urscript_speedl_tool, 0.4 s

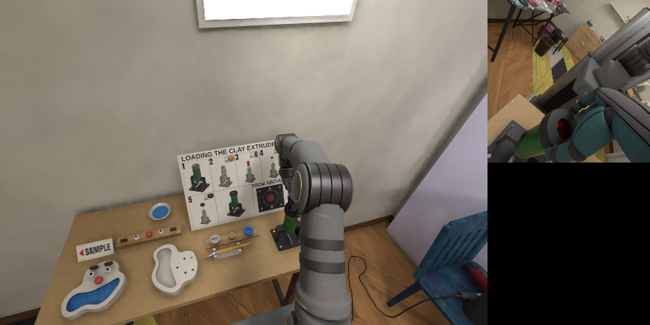R 163 581 452, 0 100 -2, 16 -2 -99, 35, tips 13 5 105, 13 67 105, 5 38 53. Base. Camera 759, 0 64 76, 100 0 0

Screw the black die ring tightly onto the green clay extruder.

speedl(in_tool([0.000, -0.008, -0.002, 0.04, -0.01, 1.20]), a=5)
rq_move(192)
set_thumb([0.000, 0.000, 0.000])
set_index([0.000, 0.002, 0.000])
set_middle([0.000, 0.000, 0.000])
set_base([0.000, 0.000, 0.000])
